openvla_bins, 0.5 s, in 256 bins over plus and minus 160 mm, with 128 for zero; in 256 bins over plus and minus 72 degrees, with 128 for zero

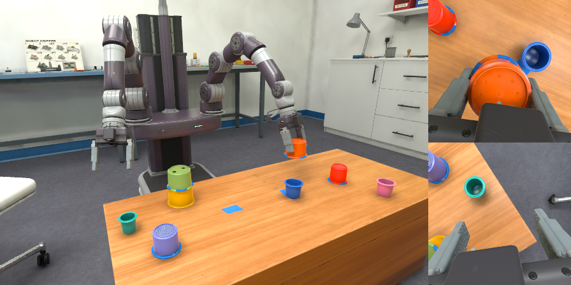R -320 76 814, 5 98 -21, -100 4 -5, 94. L 314 16 985, 25 97 3, -77 22 -60, 74. Base. Camera 486, -2 -95 -31

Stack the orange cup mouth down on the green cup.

128 128 128 128 128 128 255 26 125 110 129 153 136 179 128 128 128
